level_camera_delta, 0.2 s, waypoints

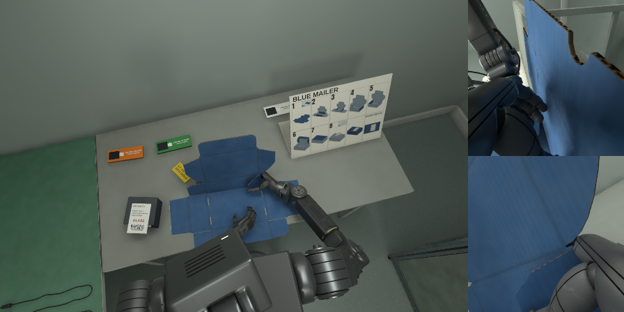R 27 1099 364, -97 20 -15, -16 0 99, 47, tips 13 5 104, 18 72 105, 4 56 106, -10 56 102, -23 62 92. L 0 1136 238, -16 61 78, -97 6 -25, 52, tips 8 -8 104, 15 -77 105, 3 -68 105, -10 -69 102, -23 -69 92. Base. Camera 1947, -3 92 40, 100 3 0

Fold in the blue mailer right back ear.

R500500500500500500514t500491500i500509500m500512500r500510500l500512500 L498505499499500501484t504497501i503511501m500502500r500503500l500501500 B500500500
